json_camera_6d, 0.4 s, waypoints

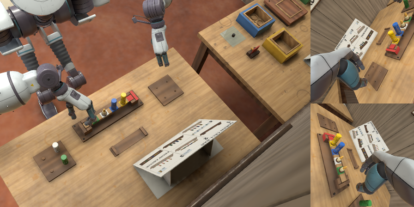R -322 62 1373, -13 70 71, 97 24 -7, 43, tips 22 26 154, 30 89 155, 6 90 154. L 29 -219 1547, 13 46 88, -23 -85 48, 32, tips 21 -32 153, 30 -84 154, 6 -84 154. Base. Camera 1449, 14 -45 -88
{"right": {"position": [-0.322, 0.062, 1.373], "rotation": [0.218, -0.676, 0.704, 0.968, 0.243, -0.066], "gripper": 0.043, "thumb": [0.022, 0.026, 0.154], "index": [0.030, 0.089, 0.155], "middle": [0.006, 0.090, 0.154]}, "left": {"position": [0.029, -0.219, 1.547], "rotation": [-0.964, 0.266, 0.003, -0.232, -0.846, 0.480], "gripper": 0.032, "thumb": [0.021, -0.032, 0.153], "index": [0.030, -0.084, 0.154], "middle": [0.006, -0.084, 0.154]}, "base": [0.000, 0.000, 0.000]}

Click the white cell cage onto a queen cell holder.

{"right": {"position": [-0.430, 0.152, 1.355], "rotation": [0.095, -0.692, 0.716, 0.990, 0.138, 0.002], "gripper": 0.043, "thumb": [0.021, 0.026, 0.154], "index": [0.030, 0.090, 0.154], "middle": [0.006, 0.090, 0.154]}, "left": {"position": [0.029, -0.219, 1.547], "rotation": [-0.964, 0.266, 0.004, -0.232, -0.847, 0.478], "gripper": 0.032, "thumb": [0.021, -0.031, 0.153], "index": [0.030, -0.084, 0.154], "middle": [0.006, -0.084, 0.154]}, "base": [0.000, 0.000, 0.000]}
